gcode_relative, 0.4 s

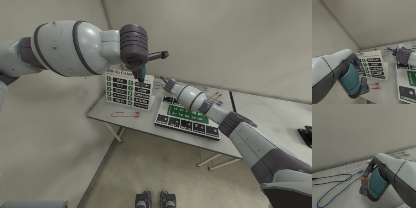R 895 -99 65, 43 38 -82, 67 -74 1, 0, tips 25 43 133, 27 69 135, 9 56 79. L 565 83 389, 0 0 -100, -94 -34 0, 9, tips 24 -37 133, 26 -80 135, 8 -54 93. Base. Head 0 51. Camera 134 0 740, 63 0 -78, 0 -100 0

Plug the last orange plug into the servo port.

T1 G91 G1 X-10.6 Y-2.0 Z32.5 A-8.6 B8.7 C6.7 S0.0
T1 M100 (thumb) -0.1 4.1 -1.9
T1 M100 (index) -0.1 -2.4 -0.8
T2 G91 G1 X0.0 Y0.0 Z0.0 A0.0 B0.0 C0.0 S9.8
